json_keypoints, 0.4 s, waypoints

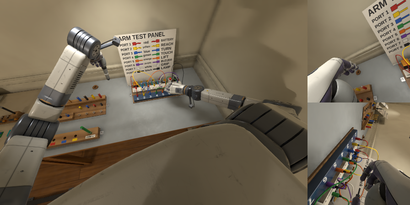R 522 -396 125, 81 -28 -52, 33 94 2, 23, tips 16 21 107, 16 74 108, 7 43 74, -10 41 66, -21 39 59. L 625 -13 355, 0 0 -100, -100 0 0, 96, tips 15 12 123, 21 -106 124, 4 -106 125, -13 -107 122, -28 -104 102. Base. Camera 112 -32 740, 48 -25 -84, -46 -89 0
{"right": {"points": [425.2, -362.7, 187.2, 515.1, -416.5, 124.8, 529.6, -375.9, 125.5], "thumb": [16.5, 20.6, 106.5], "index": [16.3, 74.1, 107.9], "middle": [6.6, 43.4, 74.3], "ring": [-9.8, 40.6, 65.8], "little": [-21.1, 39.5, 59.2]}, "left": {"points": [625.6, -12.9, 475.3, 567.4, -13.0, 355.3, 683.4, -13.0, 355.2], "thumb": [15.1, 12.0, 123.1], "index": [21.1, -105.6, 124.2], "middle": [4.0, -106.2, 125.3], "ring": [-12.5, -106.9, 121.5], "little": [-28.1, -104.4, 102.2]}, "base": [0.0, 0.0, 0.000]}

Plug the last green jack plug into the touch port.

{"right": {"points": [339.9, -348.2, 207.5, 430.3, -401.9, 145.7, 444.6, -361.5, 146.4], "thumb": [16.1, 20.1, 106.6], "index": [15.9, 73.0, 107.5], "middle": [6.6, 43.4, 74.4], "ring": [-9.9, 40.4, 65.5], "little": [-20.9, 39.5, 59.3]}, "left": {"points": [624.9, -13.1, 475.6, 566.9, -13.1, 355.6, 682.9, -13.1, 355.6]}, "base": [0.0, 0.1, 0.000]}
